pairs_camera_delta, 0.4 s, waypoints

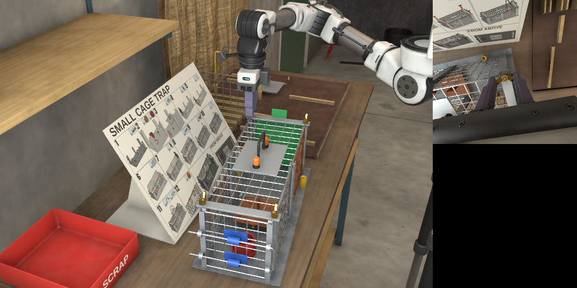R 92 -94 1236, 2 86 51, 30 -49 82, 31. Base. Camera 732, -2 -86 -51

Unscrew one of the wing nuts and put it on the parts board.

rotation rx=+0.0 ry=-0.2 rz=-0.1 grip=+12
